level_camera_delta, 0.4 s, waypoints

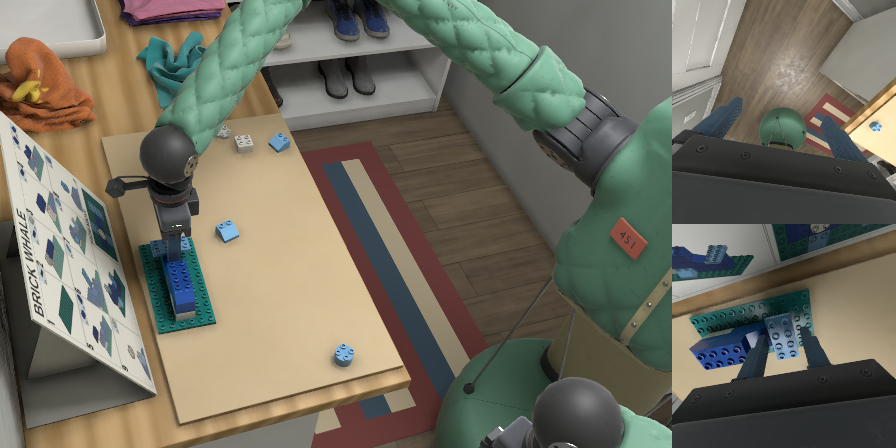R -135 1069 907, 0 100 0, -33 0 95, 45. L 342 894 397, 0 100 0, -65 0 76, 110. Camera 1134, 10 73 68, 99 -14 0

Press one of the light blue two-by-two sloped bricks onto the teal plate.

R501486503500500500505 L501499500500500500500
